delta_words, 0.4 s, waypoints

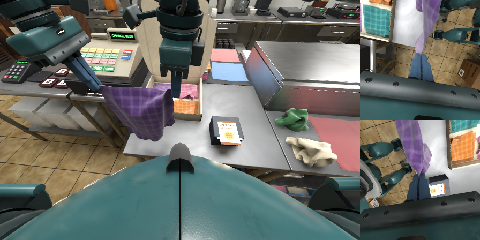R -10 190 237, -7 100 1, 10 0 100, 2. L -214 181 256, 21 98 -2, -10 0 -99, 2. Base. Head 0 52. Camera 496, 0 79 62, 100 0 0

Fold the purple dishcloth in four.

R right 0 close 2 L right 0 tipaway 0 close 2 B500500500 E499500
